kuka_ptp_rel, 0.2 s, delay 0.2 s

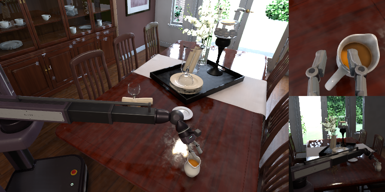R joints 15 188 188 -40 -57 -120, 951 -352 115, 38 -67 -64, -88 -47 -4, 29. Torso joints 500. Camera 609 -816 819, 15 80 -58, 98 -18 1

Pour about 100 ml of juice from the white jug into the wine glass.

PTP_REL {A1 0.70, A2 5.0, A3 5.0, A4 4.59, A5 -2.44, A6 -2.99}
